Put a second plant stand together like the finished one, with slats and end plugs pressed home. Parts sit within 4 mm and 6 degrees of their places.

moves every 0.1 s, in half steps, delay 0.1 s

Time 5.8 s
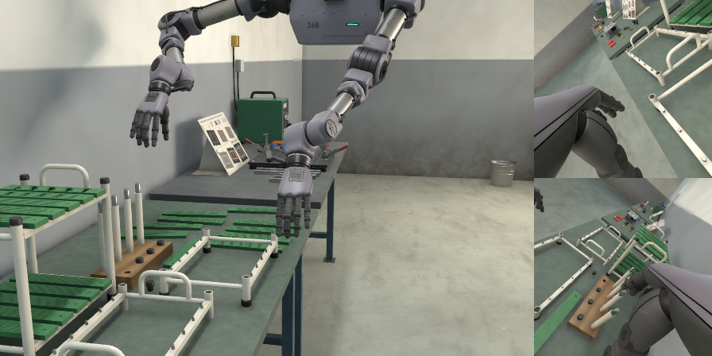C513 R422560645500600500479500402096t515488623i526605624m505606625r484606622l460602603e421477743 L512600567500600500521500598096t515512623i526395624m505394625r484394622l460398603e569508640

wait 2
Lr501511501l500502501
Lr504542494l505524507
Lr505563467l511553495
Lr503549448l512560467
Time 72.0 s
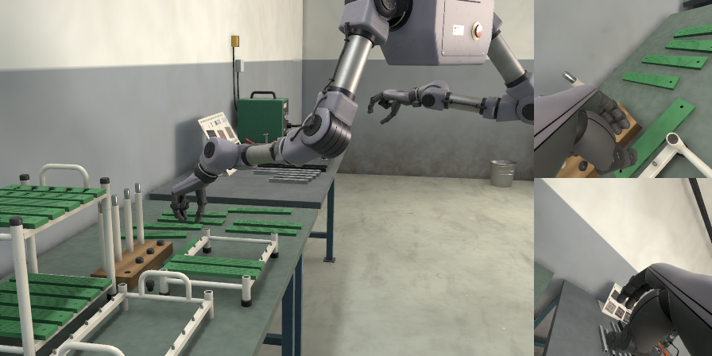C513 R599553747450578539433437540043t515518624i523576625m505576625r489540566l473538559e701538667 L448611620499600500587501451030t515475624i522431626m505431626r489460566l473462560e533542560

L523502468502540501500
L526504466500538500500
L526504466500538500500
L526504464500538500500
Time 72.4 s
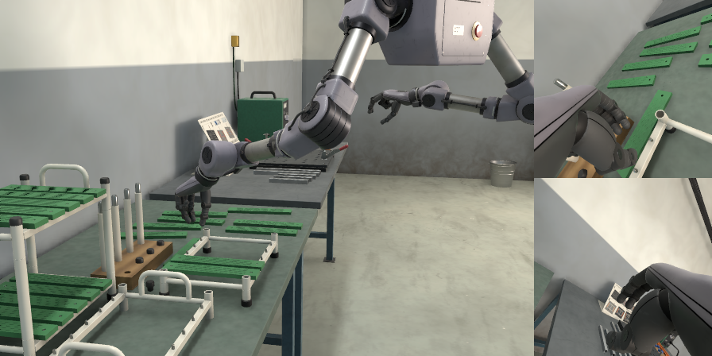C513 R599553747450578539433437540043t515518624i523576625m505576625r489540566l473538559e701538667 L453611614499600501570501428030t515475624i522431626m505431626r489460566l473462560e531534548

L526502464503538499500
L526502464501538498500
L525502464500538500500
L526504464500538500500
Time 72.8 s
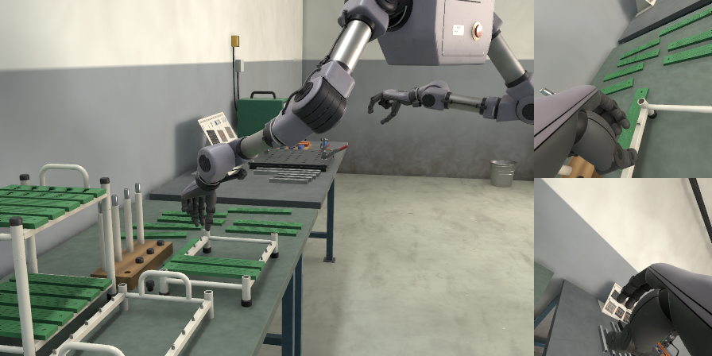C513 R599553747450578539433437540043t515518624i523576625m505576625r489540566l473538559e701538667 L459612606499600501547502412030t515475624i522431626m505431626r489460566l473462560e526523540

L526504464501538498500
L525504464501538498500
L524504466500538500500
L526504464500538500500
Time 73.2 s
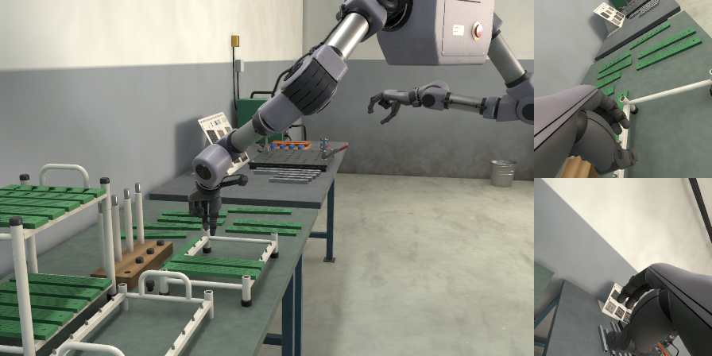C513 R599553747450578539433437540043t515518624i523576625m505576625r489540566l473538559e701538667 L464612599499600502521502402030t515475624i522431626m505431626r489460566l473462560e520515537

L526504464501538498500
L526502466501538498500
L524502466500538500500
L523504468500536500500
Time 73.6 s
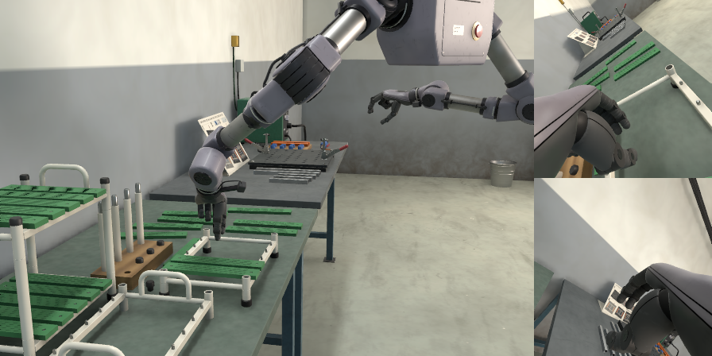C513 R599553747450578539433437540043t515518624i523576625m505576625r489540566l473538559e701538667 L470613592499600503493503400030t515475624i522431626m505431626r489460566l473462560e517510536

L515502480501522498500
hold
L500500500498502499500
hold
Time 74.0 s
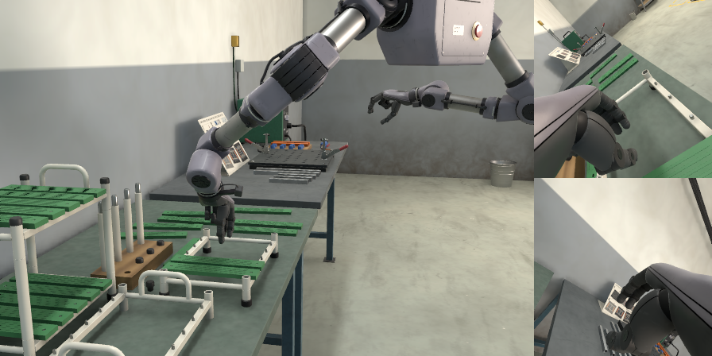C513 R599553747451578539433437540043t515518624i523576625m505576625r489540566l473538559e701538667 L473613588500600503480503402030t515475624i522431626m505431626r489460566l473462560e516510536

L500500500
L497500501500496500500t500501500i500498500m500499500
L489504513500484500500t500505500i500495500m500495500
L479506527501470498500t500508500i501492500m500492500
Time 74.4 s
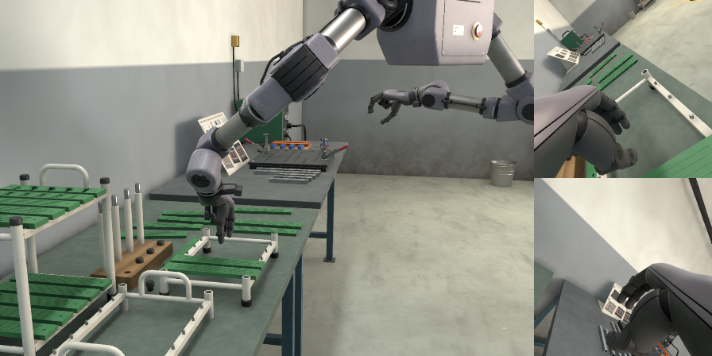C513 R599553747451578539433437540043t515518624i523576625m505576625r489540566l473538559e701538667 L472613588499600503482502402031t515476624i523430626m505430626r489460566l473462560e517511536

L474508536500462500500t500509500i501492500m500491500
L474508536500460500500
L474508534500462500500
L474506536500462500500
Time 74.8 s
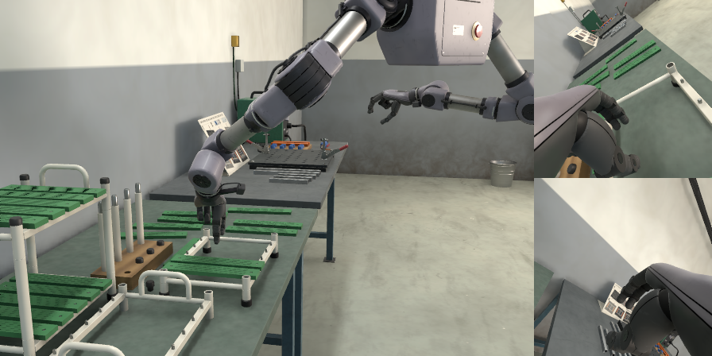C513 R599553747451578539433437540043t515518624i523576625m505576625r489540566l473538559e701538667 L467615596500600502508502400049t515485624i523421626m505421626r489460566l473462560e520517538

L474506536500462500500
L472508535499460502500
L474508534499460502500
L474508534500462500500
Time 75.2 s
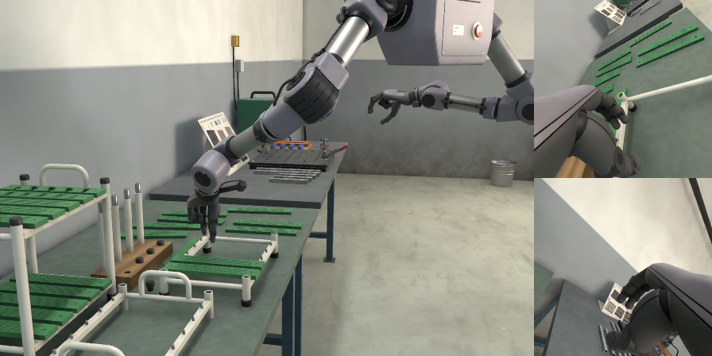C513 R599553747451578539433437540043t515518624i523576625m505576625r489540566l473538559e701538667 L461617603500600502536502407050t515486624i523421626m505420626r489460566l473462560e526526542

L472508535500462500500
L472508535499462502500
L474508536499460502500
L474510534497460501500
